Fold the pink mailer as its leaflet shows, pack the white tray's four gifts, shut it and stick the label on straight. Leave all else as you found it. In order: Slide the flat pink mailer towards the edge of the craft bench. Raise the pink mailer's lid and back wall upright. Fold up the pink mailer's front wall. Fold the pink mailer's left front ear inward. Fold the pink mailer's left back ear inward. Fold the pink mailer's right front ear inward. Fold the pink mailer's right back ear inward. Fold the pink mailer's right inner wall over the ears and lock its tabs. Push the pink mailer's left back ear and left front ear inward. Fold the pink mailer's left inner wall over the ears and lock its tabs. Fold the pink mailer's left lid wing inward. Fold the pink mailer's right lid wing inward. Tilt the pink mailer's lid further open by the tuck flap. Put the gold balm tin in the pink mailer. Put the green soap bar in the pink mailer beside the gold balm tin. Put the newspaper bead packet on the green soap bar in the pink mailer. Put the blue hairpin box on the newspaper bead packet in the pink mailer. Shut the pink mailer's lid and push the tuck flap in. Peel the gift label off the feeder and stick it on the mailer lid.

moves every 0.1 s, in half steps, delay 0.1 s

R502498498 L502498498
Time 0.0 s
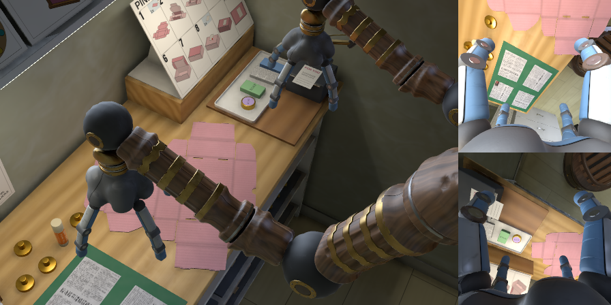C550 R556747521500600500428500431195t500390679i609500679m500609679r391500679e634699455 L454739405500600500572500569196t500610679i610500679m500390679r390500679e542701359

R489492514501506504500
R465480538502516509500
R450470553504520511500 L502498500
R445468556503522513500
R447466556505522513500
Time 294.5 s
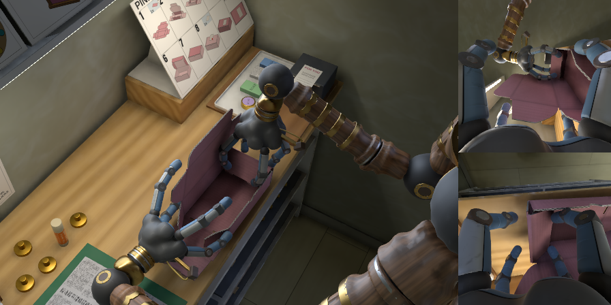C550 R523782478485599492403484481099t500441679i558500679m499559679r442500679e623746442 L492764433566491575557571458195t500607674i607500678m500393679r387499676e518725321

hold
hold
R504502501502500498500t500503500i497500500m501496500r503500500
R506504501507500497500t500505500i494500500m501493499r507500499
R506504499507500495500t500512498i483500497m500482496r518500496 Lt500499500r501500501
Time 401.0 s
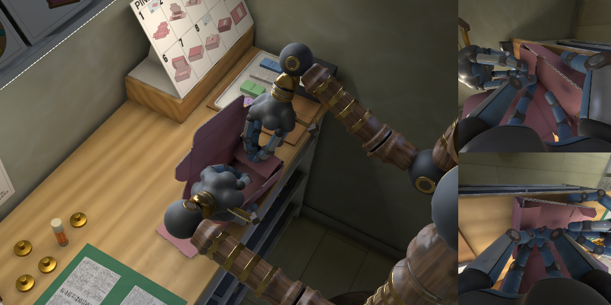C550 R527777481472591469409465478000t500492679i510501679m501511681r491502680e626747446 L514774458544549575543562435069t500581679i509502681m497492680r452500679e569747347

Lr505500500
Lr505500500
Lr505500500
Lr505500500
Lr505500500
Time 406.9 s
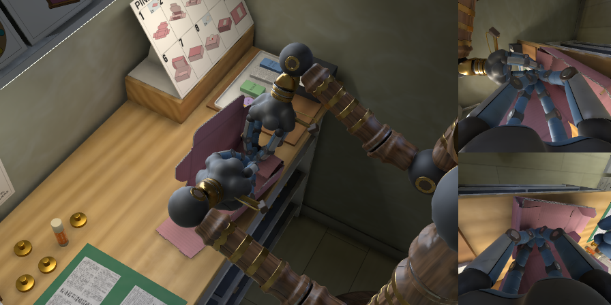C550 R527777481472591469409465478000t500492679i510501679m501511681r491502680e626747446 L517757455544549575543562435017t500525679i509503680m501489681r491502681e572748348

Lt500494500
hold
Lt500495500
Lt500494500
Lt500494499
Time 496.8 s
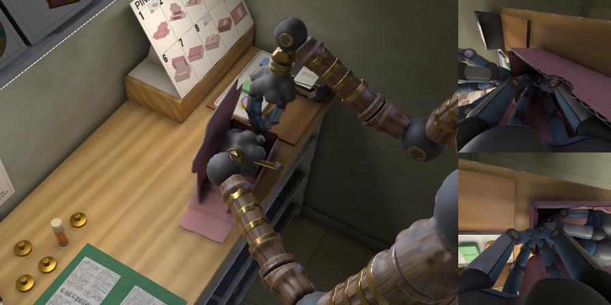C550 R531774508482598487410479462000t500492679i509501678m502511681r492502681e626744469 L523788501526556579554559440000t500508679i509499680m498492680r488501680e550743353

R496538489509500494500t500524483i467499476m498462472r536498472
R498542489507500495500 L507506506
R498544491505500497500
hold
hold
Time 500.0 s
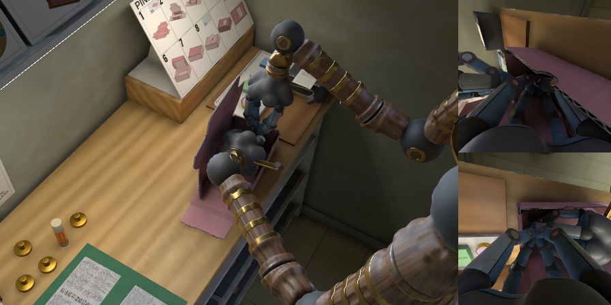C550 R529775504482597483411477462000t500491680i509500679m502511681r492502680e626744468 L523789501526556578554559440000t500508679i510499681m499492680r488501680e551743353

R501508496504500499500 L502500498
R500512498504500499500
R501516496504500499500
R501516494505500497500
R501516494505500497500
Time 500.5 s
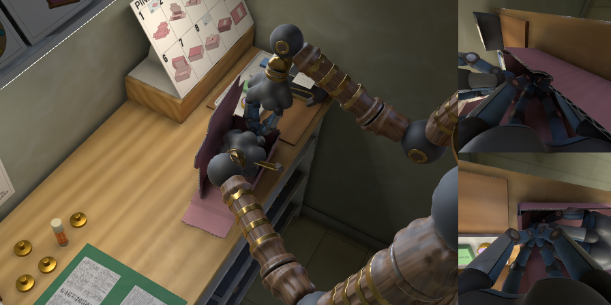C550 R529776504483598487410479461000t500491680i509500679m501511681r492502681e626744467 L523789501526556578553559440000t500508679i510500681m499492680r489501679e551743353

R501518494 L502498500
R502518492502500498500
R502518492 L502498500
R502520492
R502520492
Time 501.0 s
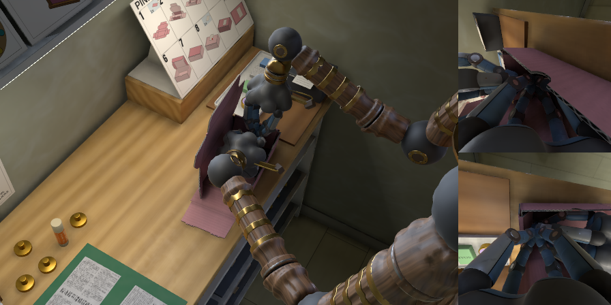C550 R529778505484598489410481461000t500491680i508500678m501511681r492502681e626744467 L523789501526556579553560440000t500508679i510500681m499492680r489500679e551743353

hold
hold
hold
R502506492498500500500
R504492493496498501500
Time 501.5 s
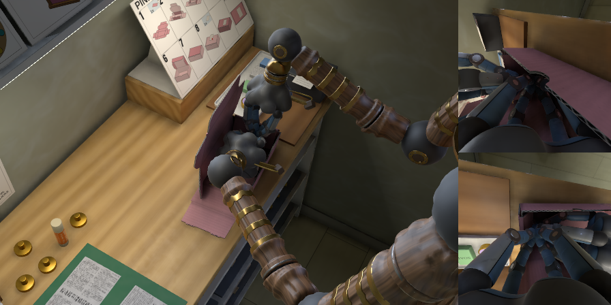C550 R529778505485598489410482461000t500491680i508500678m501511681r491502681e626744467 L523789501526556579553560440000t500508679i510500681m499492680r489500679e551743352

R505478495491498504500
R506468501484498507500
R508466512480498508500
R509470516478498508500e497490534
R506482511485498505500
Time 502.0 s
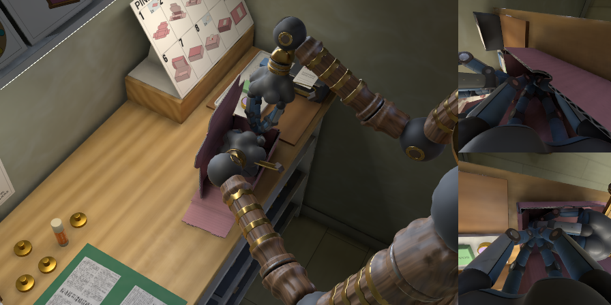C550 R530773505481596478411473462000t500491680i509500679m501511681r492502681e625744470 L523789501526556578554559440000t500508679i510499681m499492680r489501680e551743353

R503494505
hold
hold
R502496509493500505500
R506496520484500507500
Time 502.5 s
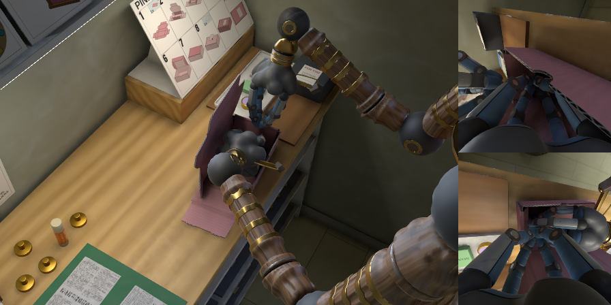C550 R530770507479594472412469464000t500491680i509500679m501511681r492502681e625743473 L523789501526556578554559440000t500508679i510499681m499492680r489501680e551743353

R509500524482498508500
R507502524482498508500
R509510524482498508500
R510518521484498507500
R506518509491500504500
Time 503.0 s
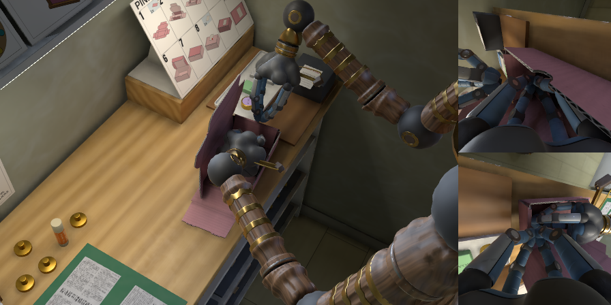C550 R532771513473586456415457468000t500491680i509500679m501511681r492502681e625742478 L523789501526556578554559440000t500508679i510499681m499492680r489501679e551743353

R502514500
R499510494500500500500
R500508492
R500506492
R498510491
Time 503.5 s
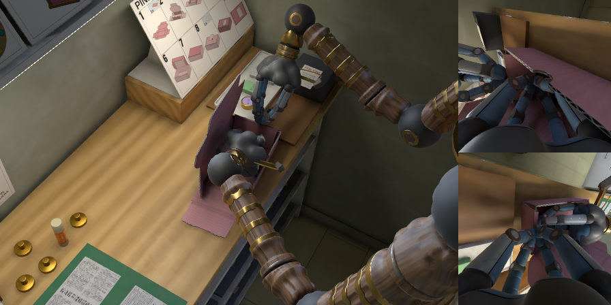C550 R532775514471583453416454470000t500491680i509500679m502511681r492502680e626742478 L523789501526556578554559440000t500508679i510499681m499492680r489501680e551743353

R498512491
R500514492
L497496503
L496492507500502500500
L498490508
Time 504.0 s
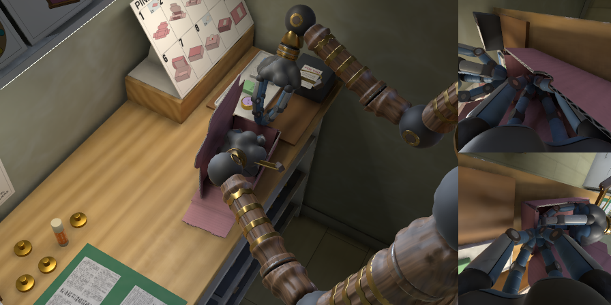C550 R532775514471583453416454470000t500492679i509501679m502511681r492503680e626742478 L523789501526556578554559440000t500508679i510499681m499492680r489501680e550743353

L501490506
L503492507
L503492507
L505494505
L505496505
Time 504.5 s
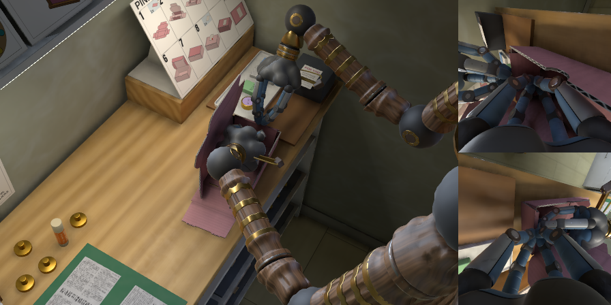C550 R532775514471583453416454470000t500492679i509501679m502511681r492503680e626742478 L523787504527557578553559439000t500508679i510499681m499492680r489501680e547742354

L503498505
L503498505
L503498505
L505498505
L505498507
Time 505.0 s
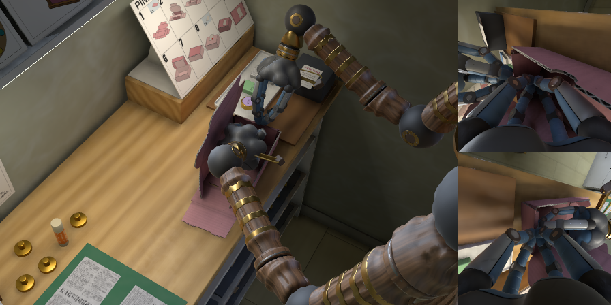C550 R532775514471583453416454470000t500492679i509501679m502511681r492503680e626742478 L524787505527557578553558439000t500508679i510500681m499492680r489501680e547742355

Le485494503
L505500507
hold
hold
L505498507
L505496507
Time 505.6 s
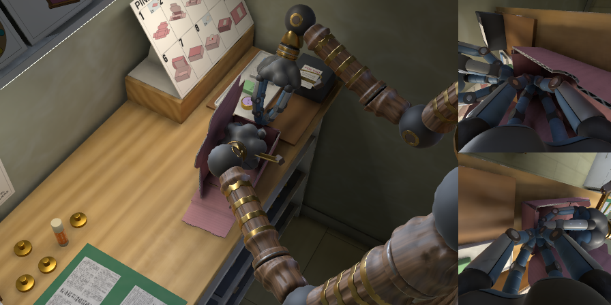C550 R532775514471583453416454470000t500492679i509501679m502511681r492503680e626742478 L524787505527557578553559439000t500508679i510500680m499492680r489501680e545741355

L505494507
L507494508
L507494508
L507494508
L507492508
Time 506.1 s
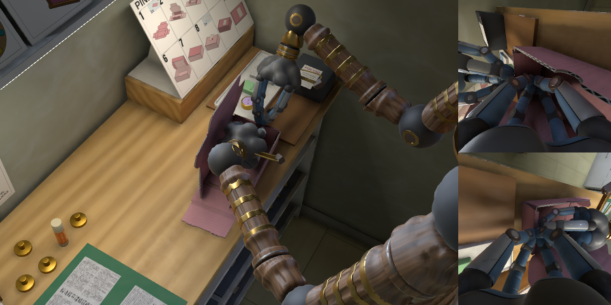C550 R532775514471583453416454470000t500492679i509501679m502511681r492502680e626742478 L524786505527557578553558439000t500508679i510500680m499492680r489501680e545741355

hold
hold
hold
L507498504501500496500
L506502501499498494500
L506504499499498494500
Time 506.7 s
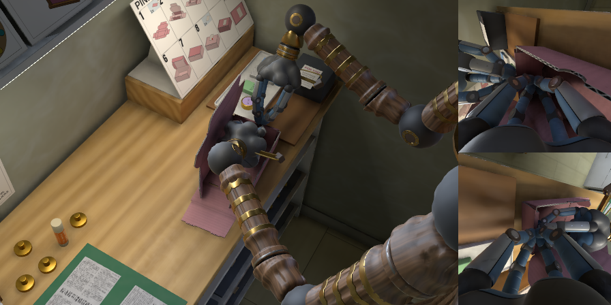C550 R532775514471583453416454470000t500492679i509501679m502511681r492502680e626742478 L524785505527557578554558439000t500508679i510500680m499492680r489501680e545741355

L505506497499498494500
L505508497497498493500
L503508497497496493500
L501508494497496493500
R498512489500500498500 L499506494497498493500
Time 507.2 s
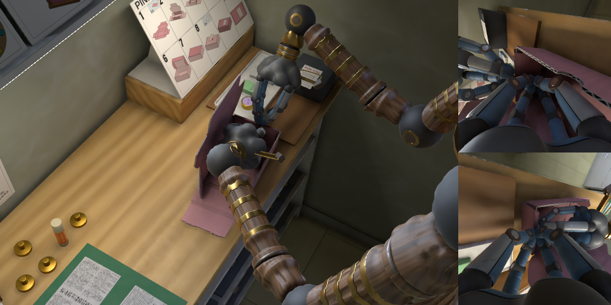C550 R532775514471583453416454470000t500492679i509501679m502511681r492503680e626742478 L524787505528557577559553439000t500508679i510499681m499492680r489501680e546741355

R497512487507500495500 L499504496499498494500
R497512487514502493500 L501504496499498494500
R497514485516502491500
R497518485518502492500
R497520487516500493500
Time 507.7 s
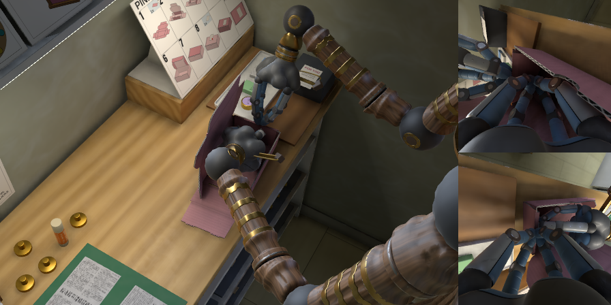C550 R532775513474588460414460468000t500492679i509501679m502511681r492503680e626742476 L524788504530556577563549440000t500508679i510499681m499492680r489501680e546741355

R497522487514500493500
R497526487514502493500
R497528487513502495500
R498530489509500496500
R498532489505500495500
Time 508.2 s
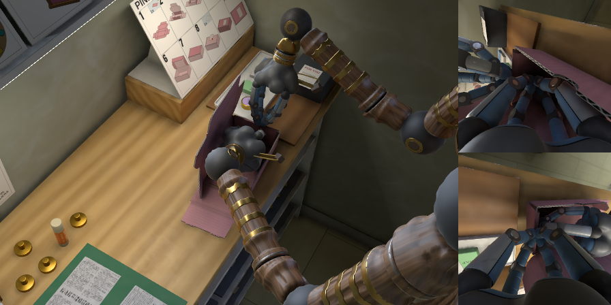C550 R532775513477593472412468464000t500492679i509501678m502511681r492503680e626743474 L524788504530556577563549440000t500508679i510499681m499492680r489501680e546741355

hold
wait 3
L500498500
hold
L500498500
hold
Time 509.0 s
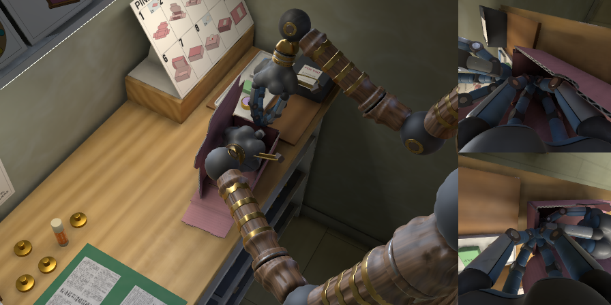C550 R532775513479594474412470464000t500492679i509501678m502511681r492503680e626743474 L524788504530556577563549440000t500508679i510499681m499492680r489501680e545741355

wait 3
L502500500
L502500502
L501500504
L501500504
R498534491502500498500 L501500504
R498534489507500495500 L501500506
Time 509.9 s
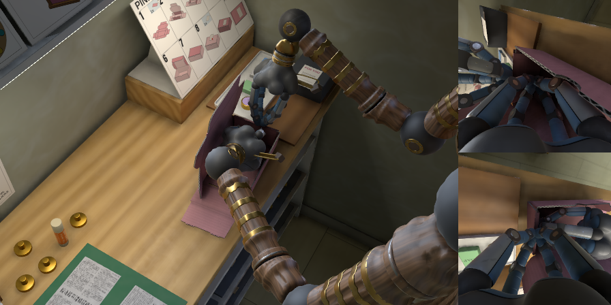C550 R532775513479594474412470464000t500492679i509501678m502511681r492503680e626743474 L524788504530556577563549440000t500508679i510499681m499492680r489501680e545741355

R496536489511502494500 L503500507
R497538487511502494500 L503500507
R497542487512502492500i467499476 L502500509
R497544487512500492500
R499548487509500494500
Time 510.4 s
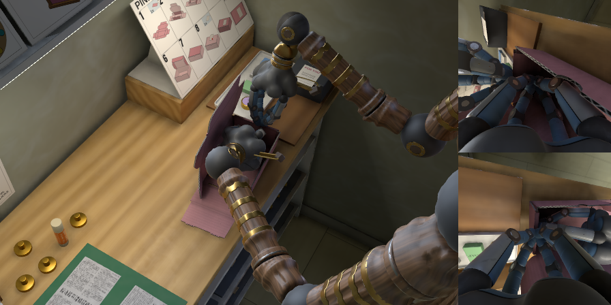C550 R532774512482597483410476462000t500492679i509501678m502511681r492502680e626743472 L524788504530556577563549440000t500508679i510500680m499492680r489501680e544741356

R499550487507500495500
R499554487505502495500
R499556487504502493500
hold
R500558490501500494500
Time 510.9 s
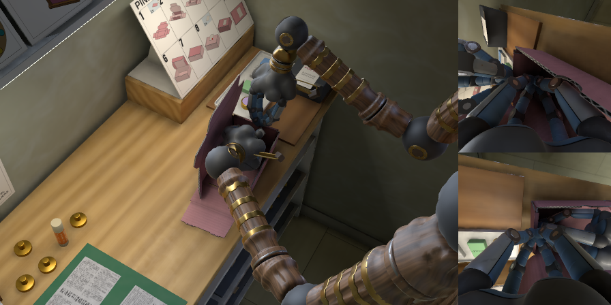C550 R531774512482598491410480462000t500491679i508500678m502511681r492502680e626744470 L524788504530556577563549440000t500508679i510499680m499492680r489501680e544740356

R500558490
hold
hold
L503500505
L502498500
L500498498
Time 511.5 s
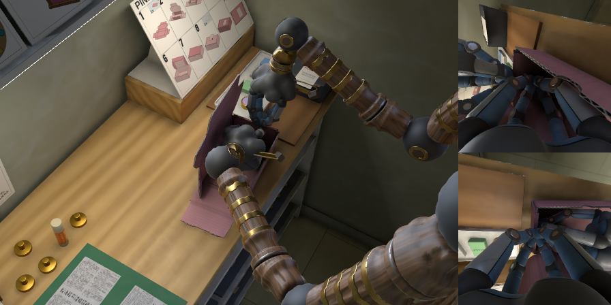C550 R531774512482598492410480461000t500491679i508500678m502511681r492502680e626744470 L524788504530556577563549440000t500508679i510499681m499492680r489501680e544741356

L499498496
L497496493
L495496493
L495498493
L497498495
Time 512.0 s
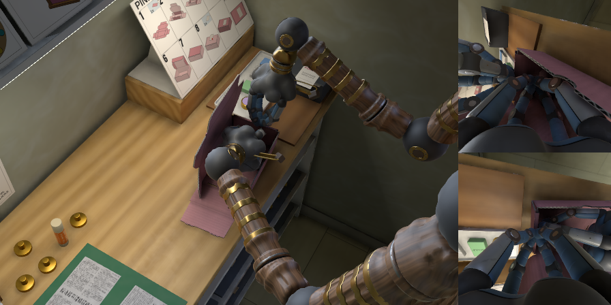C550 R531774512482598492410480461000t500491679i508500678m502511681r492502680e626744470 L524787503530556577563549440000t500508679i510499681m499492680r489501680e546741355

hold
L498500502
hold
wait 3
L497504503
hold
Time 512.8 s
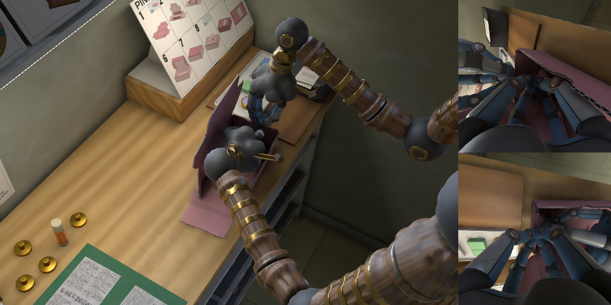C550 R531774512482598492410480461000t500491679i508500678m502511681r492502680e626744470 L524786502530556577563549440000t500508679i510499681m499492680r489501680e546742354

hold
hold
L495482476500496510500
L488462450500494520500
L492452439500492518500
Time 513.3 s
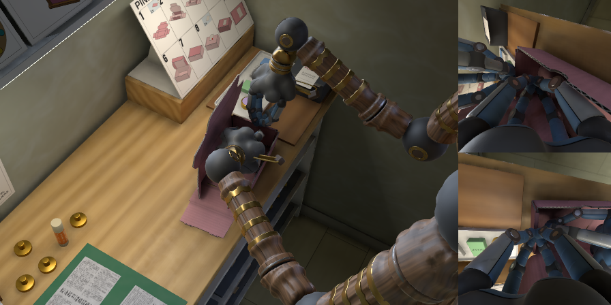C550 R531774512482598491410480461000t500491679i508500678m502511681r492502680e626744470 L522783498525557578561553441000t500508679i510499681m499492680r489501680e550743353

L496452440499490512500
L498452442499490506500
L498454442498492500500
L494456440500500498500
L489458436504508499500
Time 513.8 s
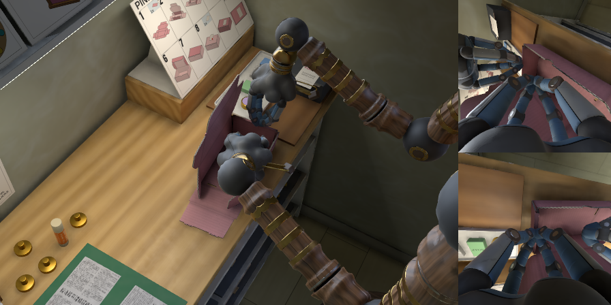C550 R531774512481598492410479461000t500491679i508501678m502511681r492502680e626744470 L521770481515558580561558446000t500508679i510499681m499492680r489501680e580748352

L483460435507510497500
L479466434507512497500
L474480437509512496500
L468494440516510493500
L459504440522510490500
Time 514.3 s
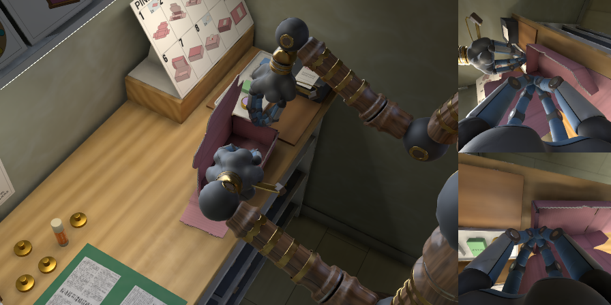C550 R531774512481598492410479461000t500491679i508501678m502511681r492502680e626744470 L516760462523551583558562446000t500508679i510499681m499492680r489501680e586748353

L453510441527510489500
L452512445527508489500
L455512450527508489500
L462512459529506490500
L470510469529504490500
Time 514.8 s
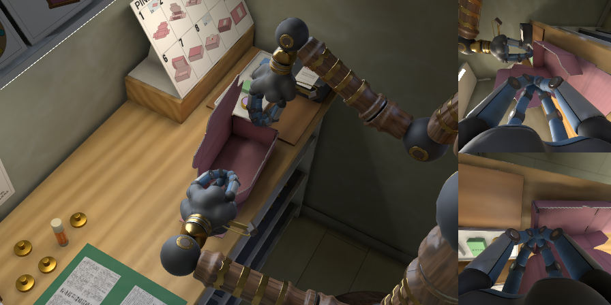C550 R531774512481598492410480461000t500491679i508501678m502511681r492502680e626744470 L504762447533526591560568459000t500508679i510499681m499492680r489501680e580748350

L474510476527504489500
L476512479527504489500t500477485i464501474m501534475r533499476
L479512481529504488500t500508502i497501497m501500498r500499498
L486510487527502489500t500556509i553501508m501445509r442499508
L493508494516500493500t500602497i607500494m501390495r386499490
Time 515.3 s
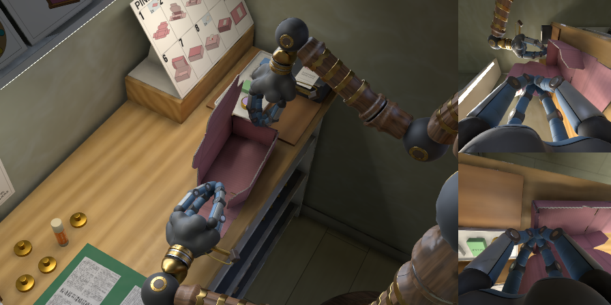C550 R531774512481598492410480461000t500491679i508501678m502511681r492502680e626744470 L498763440537496593566571476003t500512680i512500681m499490680r486501680e570747345

L498504502t500608479i619500479m501379479r386500480
Lt500572472r427500475
Lt500533480i537500479r469500482
hold
Li504500497
